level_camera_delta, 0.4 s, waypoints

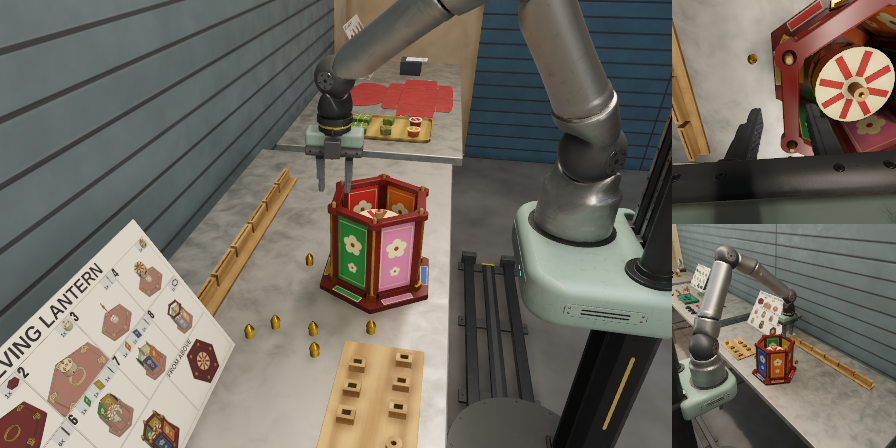R -4 472 940, -1 100 -1, 99 1 -13, 42. Base. Camera 1514, 0 52 86, 100 0 0

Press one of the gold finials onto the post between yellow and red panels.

R425500443500447500499 B500500500
